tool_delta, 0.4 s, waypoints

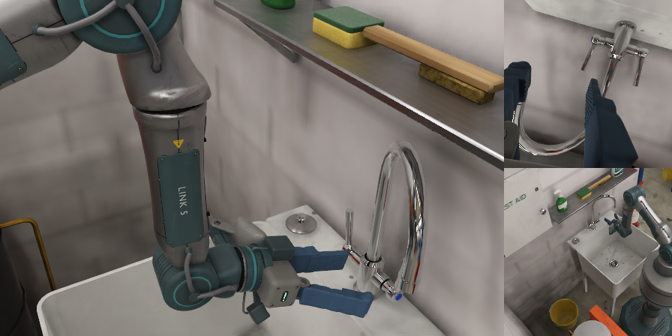R 133 557 591, 90 26 35, -36 0 93, 80. Camera 1576, 0 54 84, 100 0 0

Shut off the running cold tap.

R501502479499500501510
